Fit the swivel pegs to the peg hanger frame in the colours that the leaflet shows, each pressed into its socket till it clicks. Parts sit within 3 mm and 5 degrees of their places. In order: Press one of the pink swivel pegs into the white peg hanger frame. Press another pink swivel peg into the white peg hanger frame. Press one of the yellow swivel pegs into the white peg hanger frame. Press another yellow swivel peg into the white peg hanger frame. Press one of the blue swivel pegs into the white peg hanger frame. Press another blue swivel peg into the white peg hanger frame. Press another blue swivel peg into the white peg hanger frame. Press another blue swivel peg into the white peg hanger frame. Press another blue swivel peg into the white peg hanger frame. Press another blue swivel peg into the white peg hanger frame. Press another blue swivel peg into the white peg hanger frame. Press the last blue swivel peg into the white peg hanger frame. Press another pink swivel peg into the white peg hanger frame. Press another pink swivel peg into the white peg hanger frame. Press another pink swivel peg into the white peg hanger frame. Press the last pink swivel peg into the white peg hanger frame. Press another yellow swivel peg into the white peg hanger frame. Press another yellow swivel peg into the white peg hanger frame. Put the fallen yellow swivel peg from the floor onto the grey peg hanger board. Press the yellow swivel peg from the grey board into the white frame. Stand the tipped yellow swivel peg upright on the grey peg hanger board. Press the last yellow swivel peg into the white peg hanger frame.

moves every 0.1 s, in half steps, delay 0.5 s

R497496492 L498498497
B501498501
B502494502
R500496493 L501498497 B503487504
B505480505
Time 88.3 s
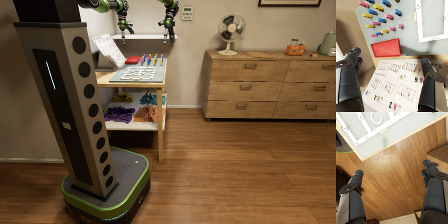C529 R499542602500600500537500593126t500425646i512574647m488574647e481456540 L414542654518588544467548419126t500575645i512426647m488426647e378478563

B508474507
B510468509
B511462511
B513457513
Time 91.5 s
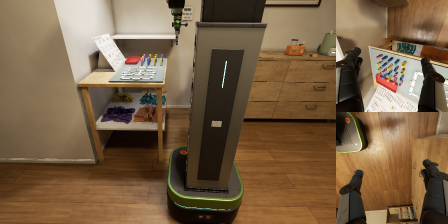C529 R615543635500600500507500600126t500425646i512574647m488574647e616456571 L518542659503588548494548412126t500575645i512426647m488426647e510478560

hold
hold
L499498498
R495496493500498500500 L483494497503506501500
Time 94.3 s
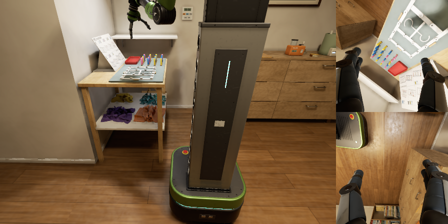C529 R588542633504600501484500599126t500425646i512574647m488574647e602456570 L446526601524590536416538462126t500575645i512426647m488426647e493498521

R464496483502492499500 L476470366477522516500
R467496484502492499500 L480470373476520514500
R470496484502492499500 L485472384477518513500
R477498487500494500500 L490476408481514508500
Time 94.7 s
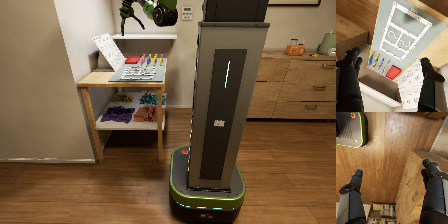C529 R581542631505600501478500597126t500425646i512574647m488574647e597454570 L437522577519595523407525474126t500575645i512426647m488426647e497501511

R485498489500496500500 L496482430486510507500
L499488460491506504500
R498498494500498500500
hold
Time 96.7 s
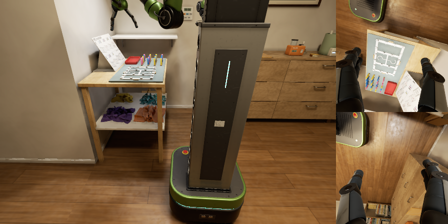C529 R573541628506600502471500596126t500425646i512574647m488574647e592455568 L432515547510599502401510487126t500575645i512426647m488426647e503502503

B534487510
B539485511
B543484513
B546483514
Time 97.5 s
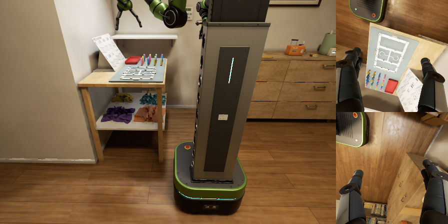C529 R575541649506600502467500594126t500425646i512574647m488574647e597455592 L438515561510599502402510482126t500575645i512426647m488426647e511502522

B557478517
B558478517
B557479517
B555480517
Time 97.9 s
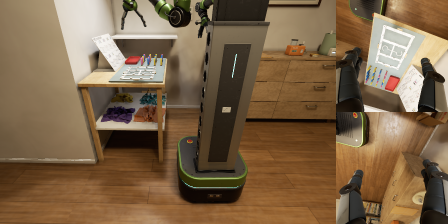C529 R576541667506600502463500593126t500425646i512574647m488574647e600455609 L443515575510599502403510478126t500575645i512426647m488426647e517502537

B553480516
B551481515
B548482514
B544483513
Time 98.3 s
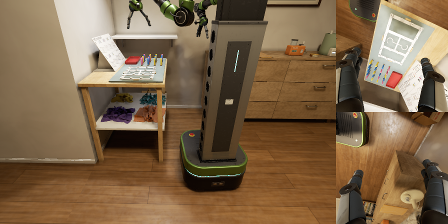C529 R577541696506600503458500591126t500425646i512574647m488574647e604455641 L449515595510599503404510473126t500575645i512426647m488426647e526502564

B539485512
B534487510
B529489509
B524491507
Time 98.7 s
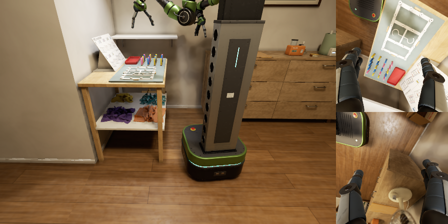C529 R576542716506600503454500589126t500425646i512574647m488574647e606455659 L453515610510599503406510469126t500575645i512426647m488426647e530502579

B518493505
B512495503
hold
hold
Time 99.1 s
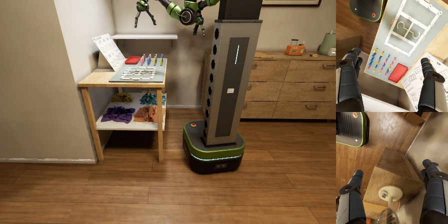C529 R575542735506600503451500587126t500425646i512574647m488574647e607456681 L456515624510599504407510465126t500575645i512426647m488426647e534502598

hold
hold
hold
hold
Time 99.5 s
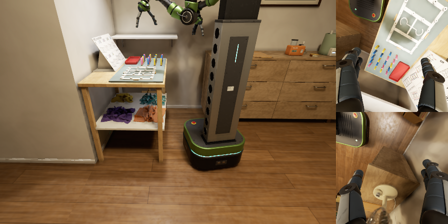C529 R574542742506600503449500586126t500425646i512574647m488574647e607456687 L457515629510599504407510464126t500575645i512426647m488426647e535502603

hold
hold
hold
hold
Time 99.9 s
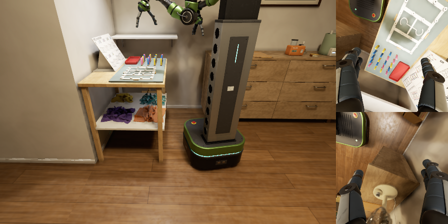C529 R574541741506600503449500586126t500425646i512574647m488574647e607455687 L457515629510599504407511464126t500575645i512426647m488426647e535502603

R504498495 L502500496
R505506497e499504503 L502506499e498508501
R505518497e499518503 L503520501e498522501
R505534497e499534503 L503536501e498538501
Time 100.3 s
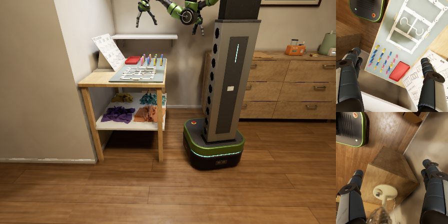C529 R574542742506600503449500586126t500425646i512574647m488574647e607455687 L457515630510599504407510464126t500575645i512426647m488426647e535502603

R503550498e494526509 L503550498e500548500
R503562498e490516517 L503564498e504554499
R502564496e490524514 L503564498e503558498
R504560495e496542508 L502560499e500558500
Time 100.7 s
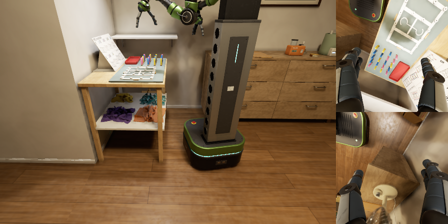C529 R574542741506600503449500586126t500425646i512574647m488574647e607456687 L457516629510599504407510464126t500575645i512426647m488426647e535503603

R502558496e498550504 L502558499e500558500
R505556497e500556500 L503556498e498558501
R505556497e500556500 L503558498e500558500
R503554498e502560499 L503556498e498558501
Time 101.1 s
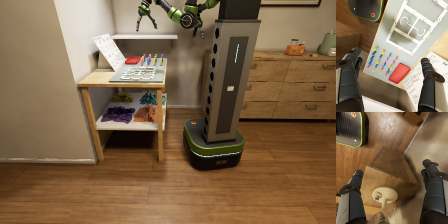C529 R574551741506600503449500586126t500425646i512574647m488574647e606460689 L457525629510599504407510464126t500575645i512426647m488426647e536512603

R502554496e502562499 L502556499e498558501
R502556496e500560500 L502556499e498558501
R504556495e500560500 L502556499e498558501
R505556497e500558500 L503556498e498558501
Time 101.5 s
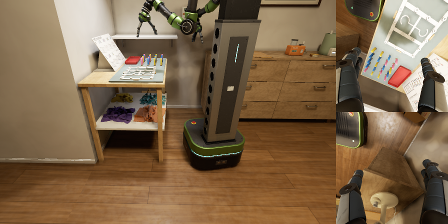C529 R574561741506600503449500586126t500425646i512574647m488574647e605469689 L457535629510599504407510464126t500575645i512426647m488426647e536522603

R505548497e506580491 L503548498e495558503
R505536497e510582486 L503536498e492548503
Re508560487 L502520499e492530503
hold
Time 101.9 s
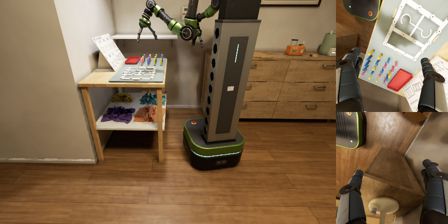C529 R574571741506600503449500586126t500425646i512574647m488574647e605479689 L457544629510599504407510464126t500575645i512426647m488426647e536531603

hold
hold
hold
L500502510t500497500i500504500m500504500
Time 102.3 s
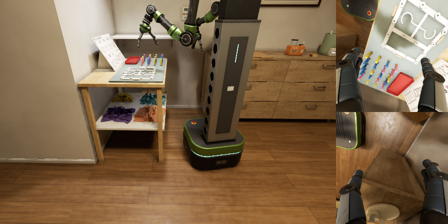C529 R574579741506600503449500586126t500425646i512574647m488574647e607492687 L457552629510599504407510464126t500575645i512426647m488426647e535540603

L495504528t500488500i500512500m500512500
R502498496 L486510558t500488500i500512500m500512500
L481516586t500489500i500511500m500511500
L477522611t500489500i500511500m500511500
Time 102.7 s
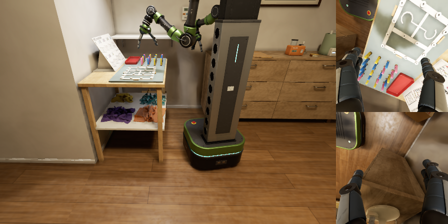C529 R574579741506600503449500586126t500425646i512574647m488574647e607493687 L457553629510599504407510464126t500575645i512426647m488426647e535540603

L474524625t500489500i500511500m500511500
L473526633t500489500i500511500m500511500
L471528634t500489500i500511500m500511500
L471528634t500489500i500511500m500511500
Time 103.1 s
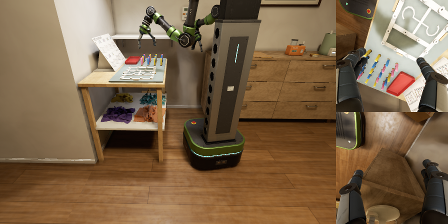C529 R574579741506600503449500586126t500425646i512574647m488574647e607493687 L455554637510599504407510464106t500562646i512439647m488439647e532540606

L473530633t500489500i500511500m500511500
L473532633501498502500t500489500i500512500m500512500
L473534633t500488500i500512500m500512500
L471536631t500488500i500512500m500512500
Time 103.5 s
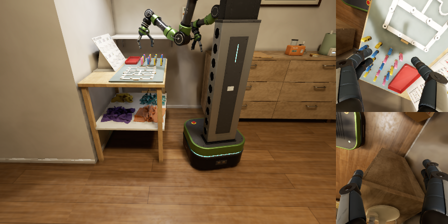C529 R574579741506600503449500586126t500425646i512574647m488574647e607493687 L450558656510599503407510464083t500551646i512451647m488451647e525538612

L471538631t500497499i500502499m500502499
L472542629503498501500t500489497i500509498m500509498
L473546623t500497499i500502499m500502499
L477548608t500488497i500509498m500509498
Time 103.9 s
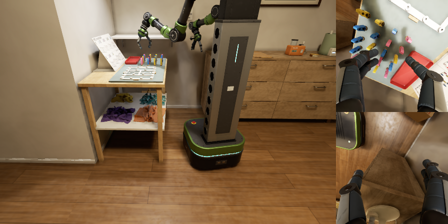C529 R574579741506600503449500586126t500425646i512574647m488574647e607493687 L445565681510599503408510463052t500535646i512466647m488466647e515532627

L482550587t500500501i500501501m500501501
L488544557t500495500i500504500m500504500
L494534531t500488497i500510498m500510498
Lt500503501i500499501m500499501
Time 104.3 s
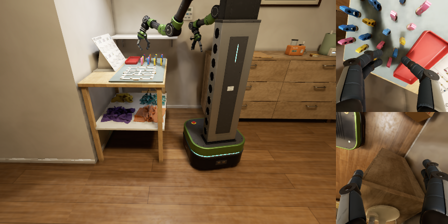C529 R574579741506600503449500586126t500425646i512574647m488574647e607493687 L440571700510599503408510463035t500526644i512474646m488474646e509525638

L501508502
hold
hold
hold
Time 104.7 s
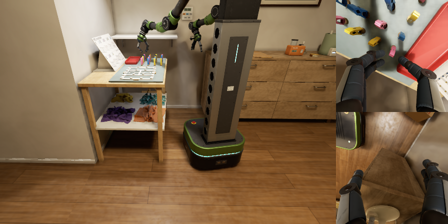C529 R574579742506600503449500586126t500425646i512574647m488574647e607493687 L437579714510599503408511462026t500521644i512478646m488478646e502514650

hold
L503518498t500496500i500505500m500505500
L503538498
L503546498t500495500i500506500m500506500
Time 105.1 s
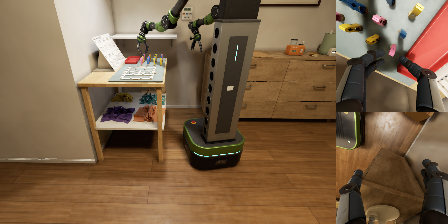C529 R574579741506600503449500586126t500425646i512574647m488574647e607493687 L437581715510599504408510462031t500525645i512477647m488477647e501512652

L503540498t500496500i500506500m500506500
L502524499t500496500i500506500m500506500
Lt500496500i500506500m500506500
Lt500496500i500506500m500506500
Lt500496501i500506500m500506500
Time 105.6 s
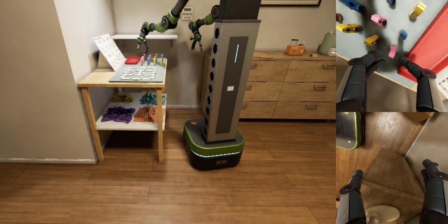C529 R574579741506600503449500586126t500425646i512574647m488574647e607493687 L437585715510599504408511462024t500522645i512480647m488480647e501511653

Lt500496500i500506499m500506499
L503494498t500500499i500501500m500506500
L503484498t500494498i500505498m500504499
L503466498t500485493i500512494m500509495
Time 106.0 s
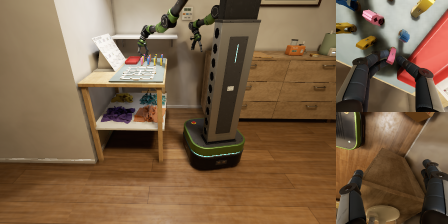C529 R574579742506600503449500586126t500425646i512574647m488574647e607493687 L437590715510599504408511462014t500517645i512486647m488486647e500510654

L502436496t500478489i500518491m500514492
L503408493t500484492i500516493m500510495
L501394477m500508496
L502396453t500483492i500519491m500510495
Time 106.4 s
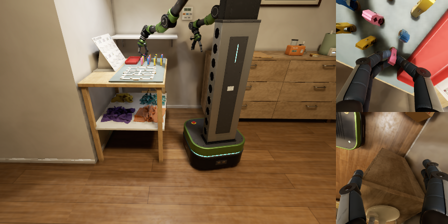C529 R574579741506600503449500586126t500425646i512574647m488574647e607493687 L437590715510599504408510462007t500515646i512490647m488493647e500510653

L498420419499500498500t500481491i500521490m500511494
L497450390t500479489i500523488m500513493
L495476370499500496500
L494488361
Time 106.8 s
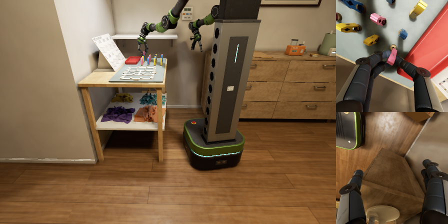C529 R574579742506600503449500586126t500425646i512574647m488574647e607493687 L437581715509599504408510462001t500511644i512490647m488496645e502513652

L493494356499500496500m500512494
L493498356
L493498356501500497500
L493498356501500497500
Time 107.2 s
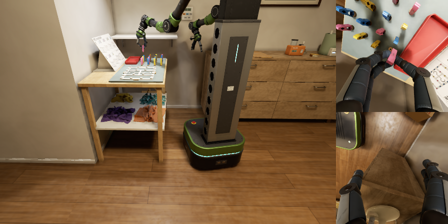C529 R574579742506600503449500586126t500425646i512574647m488574647e607493687 L436568705510599504408510462000t500511644i512490647m488497644e504520644

L493498356501500497500t500482491i500522489m500510495
L493498356t500487494i500518491m500506497
L493498356501500497500
L495498358i500519491
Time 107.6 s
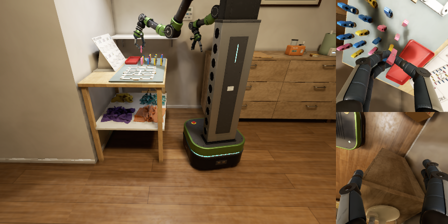C529 R574579741506600503449500586126t500425646i512574647m488574647e607493687 L434566679512599505408513462000t500511644i512490647m488497644e509530627

L493500356501500497500
L494504361
L496524374499500498500
L497544393499500498500
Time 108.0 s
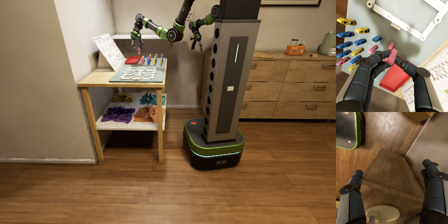C529 R574579741506600503449500586126t500425646i512574647m488574647e607493687 L433566655513599505408514462001t500511644i512490647m488497645e514534616

L498566426
L499576457
L501566480t500486494i500520490m500507497
L503550491
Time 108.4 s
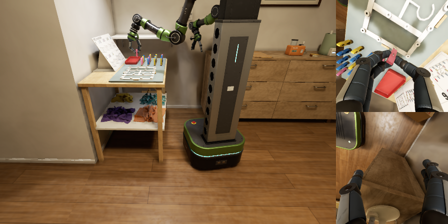C529 R574579741506600503449500586126t500425646i512574647m488574647e607493687 L432567632515599506409516463001t500511644i512490647m488496645e518537608

L502526496t500487495m500506498
hold
hold
hold
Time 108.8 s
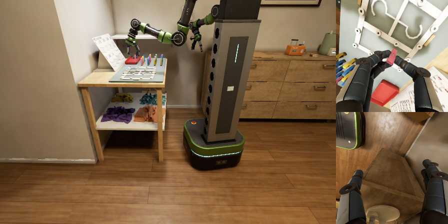C529 R574579741506600503449500586126t500425646i512574647m488574647e607493687 L431576621516599506409517463001t500511644i512490647m488496645e520537605

hold
L503512501494496499500
L504524502490492500500
L504528502490492500500
